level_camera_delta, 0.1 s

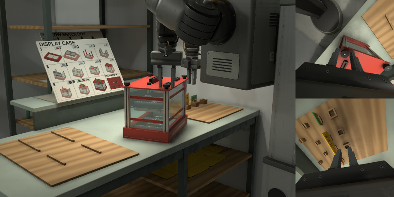R 226 308 1756, 0 100 0, 62 0 -78, 20. L 69 227 1248, 0 100 0, -97 0 22, 34. Base. Camera 454, 0 22 98, 100 0 0

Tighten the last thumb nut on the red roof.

R500500500 L500499500500500500466 B500500500
